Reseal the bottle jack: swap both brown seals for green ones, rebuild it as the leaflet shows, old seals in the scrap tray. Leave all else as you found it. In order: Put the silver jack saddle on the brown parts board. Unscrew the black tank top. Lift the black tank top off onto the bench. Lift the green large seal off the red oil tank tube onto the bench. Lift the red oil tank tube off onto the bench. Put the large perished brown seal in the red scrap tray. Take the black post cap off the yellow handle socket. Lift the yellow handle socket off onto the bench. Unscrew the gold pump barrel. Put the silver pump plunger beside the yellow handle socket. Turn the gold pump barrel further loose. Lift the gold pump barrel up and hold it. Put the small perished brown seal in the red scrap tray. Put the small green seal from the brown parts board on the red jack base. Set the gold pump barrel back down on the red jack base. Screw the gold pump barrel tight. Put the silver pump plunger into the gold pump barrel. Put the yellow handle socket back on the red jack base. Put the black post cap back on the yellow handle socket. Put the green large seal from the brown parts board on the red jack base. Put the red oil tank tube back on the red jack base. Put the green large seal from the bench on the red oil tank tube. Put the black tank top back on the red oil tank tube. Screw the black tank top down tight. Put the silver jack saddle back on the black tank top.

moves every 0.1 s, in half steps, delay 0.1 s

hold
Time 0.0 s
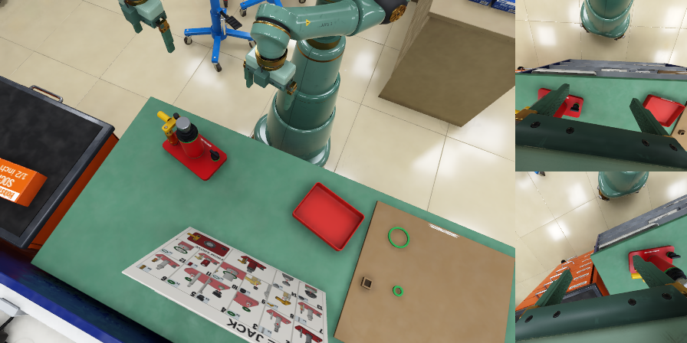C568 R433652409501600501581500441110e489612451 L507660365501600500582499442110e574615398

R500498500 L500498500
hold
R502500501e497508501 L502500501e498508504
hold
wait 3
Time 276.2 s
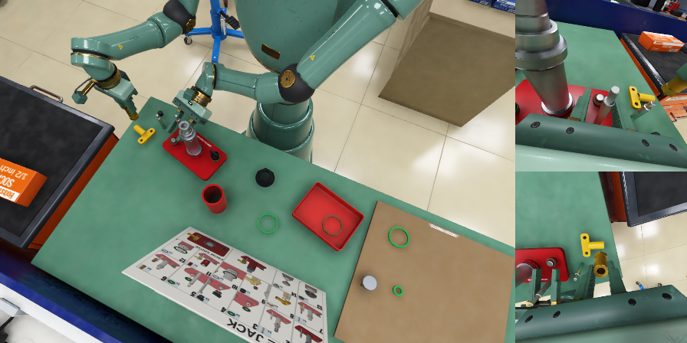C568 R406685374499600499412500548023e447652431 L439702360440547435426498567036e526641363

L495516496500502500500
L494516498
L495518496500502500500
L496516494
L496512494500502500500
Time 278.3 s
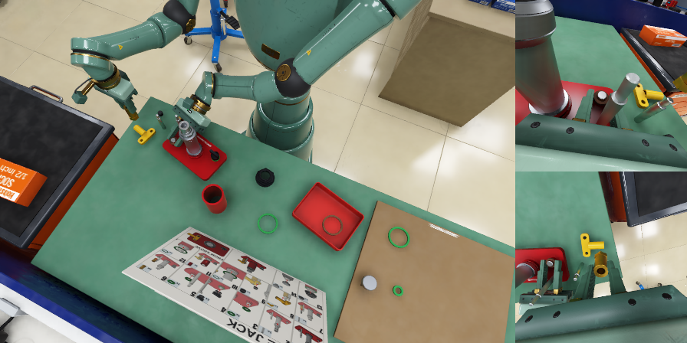C568 R406685374499600499412500548023e447652431 L437709358439547436427499569026e524641367

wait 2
L502496501
L501492503
L501486503
L502484501
L502484501
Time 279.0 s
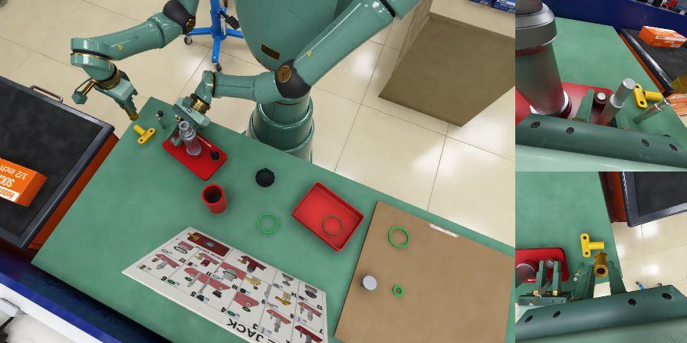C568 R405685374499600499412500547023e447652431 L437707358439547436427499569026e524641366

L502486501
L500486500
L500486500
L500488500
L500492500
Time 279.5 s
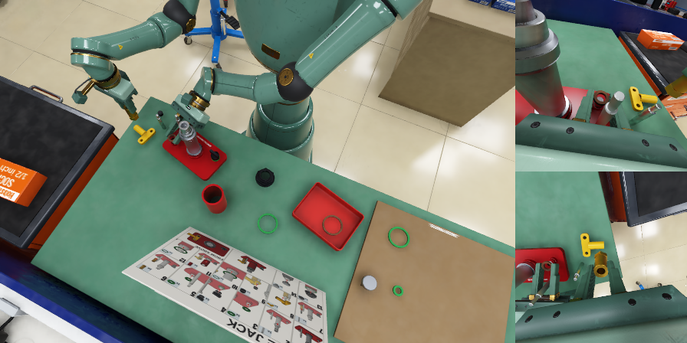C568 R406685374499600499412500548023e447652431 L437704359439547436427498569026e525640363

hold
hold
hold
L502486501
L502470501
L503452499e502484468
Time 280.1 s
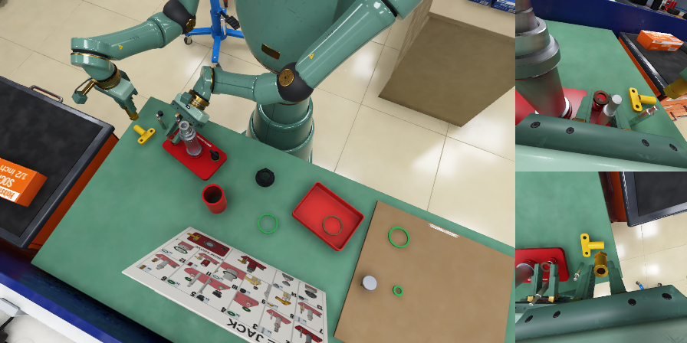C568 R406685374499600499412500548023e447652431 L437702359439547436427499569026e525640362

L503442497
L502436496
L498434499
L497434501
L503438503
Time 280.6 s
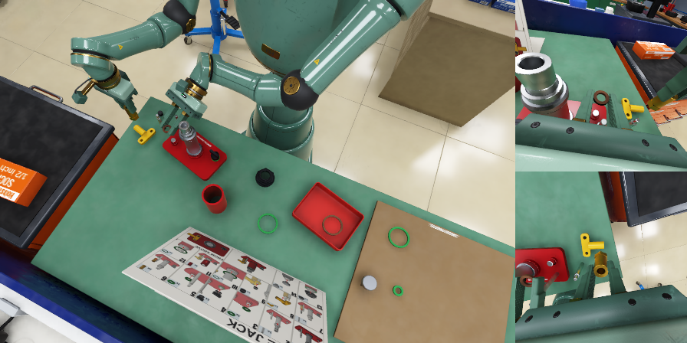C568 R406685374499600499412500548023e447652431 L437688358439547437428498569026e526636354

L519454512
L534472523
L543484527
L542486529
L543488527e522518498
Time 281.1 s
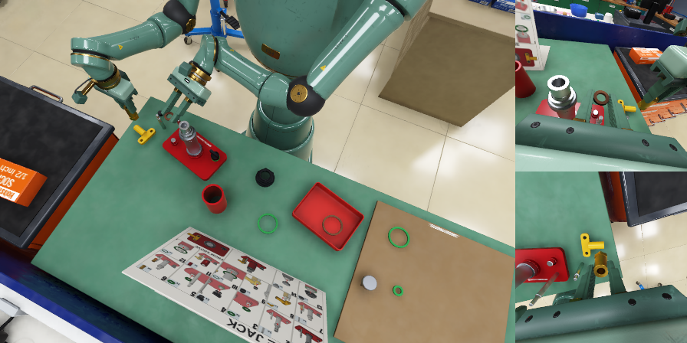C568 R406685374499600499412500548023e447652431 L443677362439547437428498569026e530638351

L546490524
L552494500500498500500
L556500476503496499500
L557504463503494497500
L556504460503494497500
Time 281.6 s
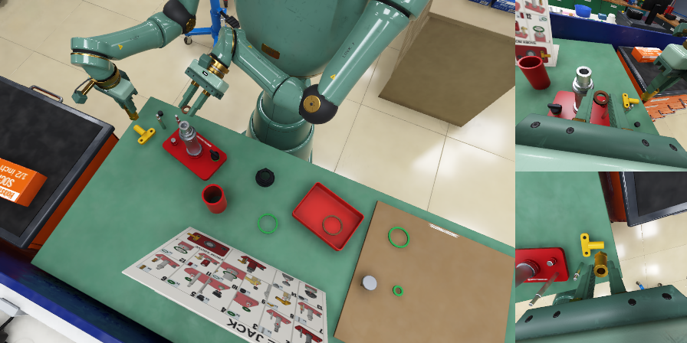C568 R406685374499600499412500548023e447652431 L455675364439548437427498568026e539642347

L555504462502494496500
L557504461502494496500
L557504461503494497500e550498469
L556502460503494497500
L556502460503494497500
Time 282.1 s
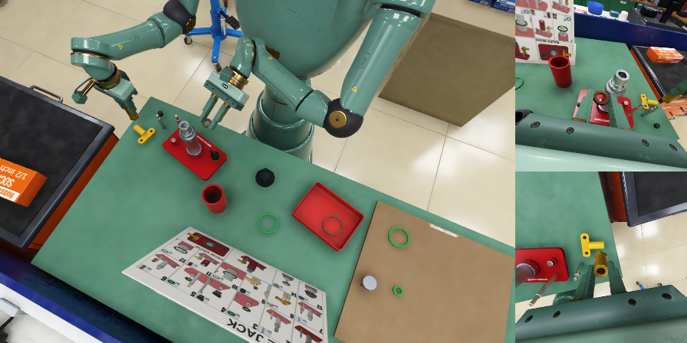C568 R406685374499600499412500548023e447652431 L470676354444551435424498565026e552643339

L557502463503494497500
L557502463501494498500
L557502463501494498500e552486474
L557502461503494497500
L558502459503494497500
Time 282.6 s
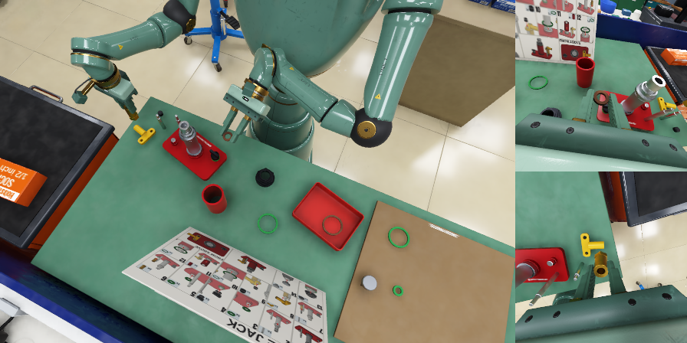C568 R406685374499600499412500548023e447652431 L484676344448554434421498561026e567641332

L556508460503494497500
L555514462
L554518464503496497500
L556518465
L556518465503496497500e551466482
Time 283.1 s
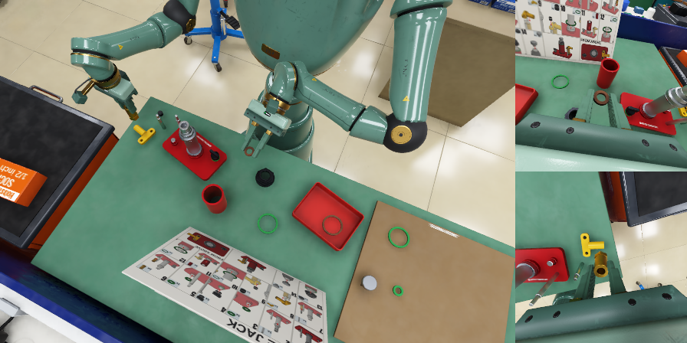C568 R406685374499600499412500548023e447652431 L499679334452557433418498558026e581635326

L554516464
L552516463503496497500
L552518463
L552518463503498497500
L555518462503498497500
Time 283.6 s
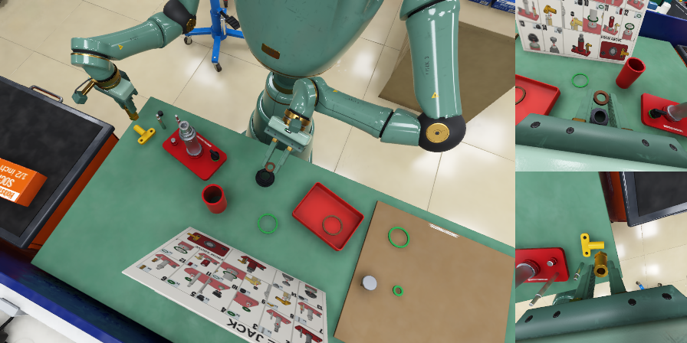C568 R406685374499600499412500548023e447652431 L513684324455560434417498555026e595627323

L557518463503496497500
L556518465
L554518464503496499500
L555516462503496497500
L556518460
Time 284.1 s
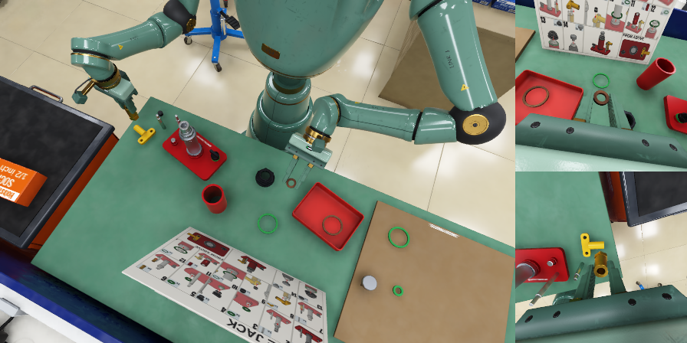C568 R406685374499600499412500548023e447652431 L527689315458562434415498553026e608619324

L553520461503498499500
L543528470e520482504
L533534479
L527540483
L526542485501500498500
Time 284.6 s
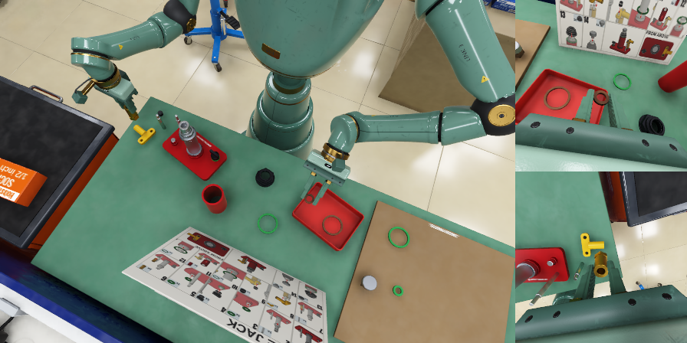C568 R406685374499600499412500548023e447652431 L539695306459564435414498551026e615614325

L527540483
L524540484
L515540491
L505536498
L504530502
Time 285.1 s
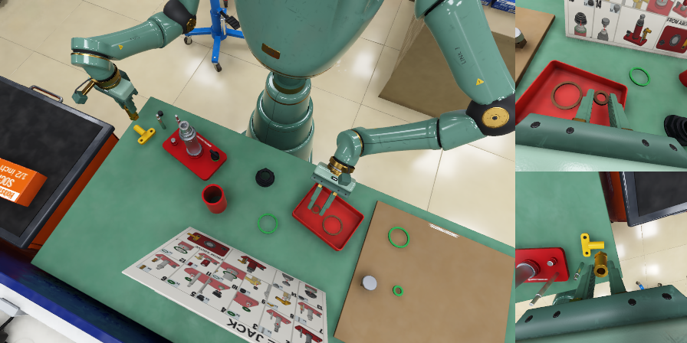C568 R406685374499600499412500548023e447652431 L545706302460564435414499552026e615617326

L501520503
L501510503
hold
hold
hold
L500500500
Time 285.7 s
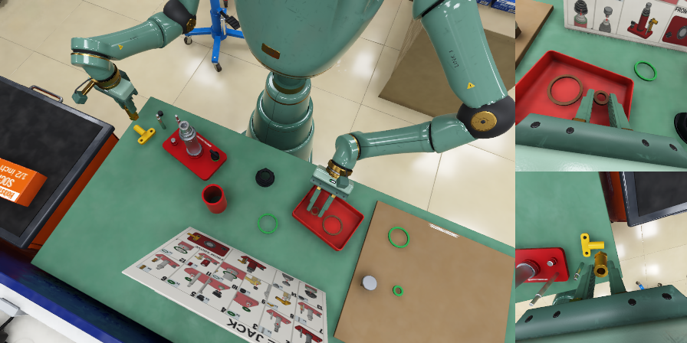C568 R406685374499600499412500548023e447652431 L545711302460564435414499551026e613620326

L502502501
L501504503
L499504502
hold
hold
L500502500500500500514
